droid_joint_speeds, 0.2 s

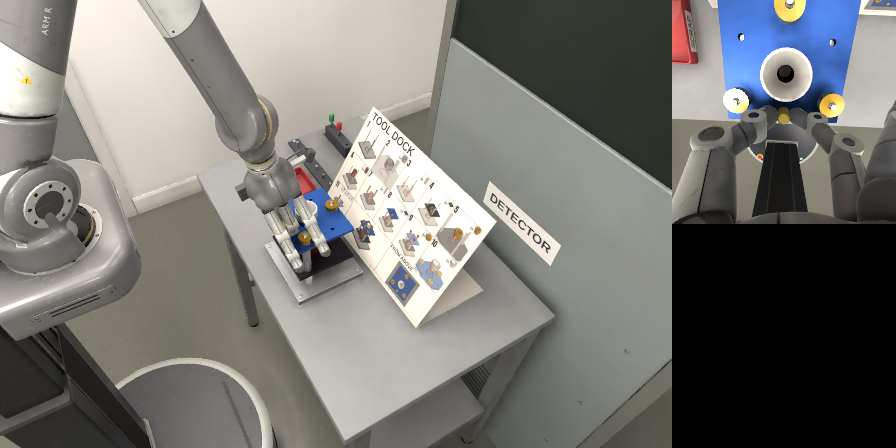R joints -30 27 -28 140 57 15 31, 449 22 1000, 17 1 -99, 2 -100 0, 12, tips 0 -19 176, 30 121 160, 0 16 179, -30 125 157. Torso joints 914. Base. Camera 211 -651 1792, 31 58 -75, 88 -48 -1

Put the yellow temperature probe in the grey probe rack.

[-0.05, -0.03, -0.06, 0.01, -0.05, 0.02, 0.04, 1.00, 0.000, 0.052, -0.022, 0.000, -0.037, 0.034, 0.000, -0.077, -0.041, 0.000, -0.029, 0.023, 0.000, 0.000, 0.000, 0.00]
